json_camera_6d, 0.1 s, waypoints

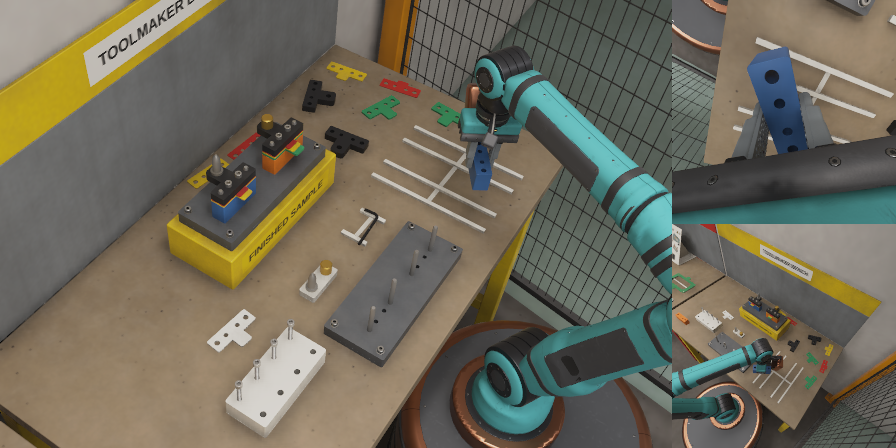R 288 -126 1635, -6 65 76, -100 -3 -6, 31. Camera 1292, 7 -65 -76
{"arm": {"position": [0.288, -0.126, 1.635], "rotation": [0.021, 0.759, -0.650, -0.998, -0.025, -0.062], "gripper": 0.031}}

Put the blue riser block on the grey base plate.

{"arm": {"position": [0.250, -0.080, 1.591], "rotation": [-0.041, 0.751, -0.659, -0.997, -0.077, -0.026], "gripper": 0.000}}
